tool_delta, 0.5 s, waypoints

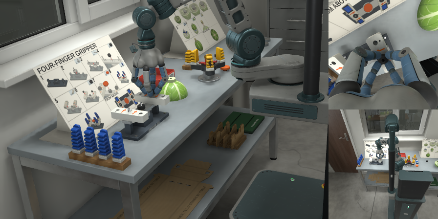R -98 597 1565, 0 100 0, 99 0 -17, 20, tips 0 -20 156, 20 0 157, 0 19 157, -20 0 157. Base. Camera 706, -3 40 92, 100 9 0

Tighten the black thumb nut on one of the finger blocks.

R499501499500500619485t500524485i460500471m500461471r538500472 B500500501
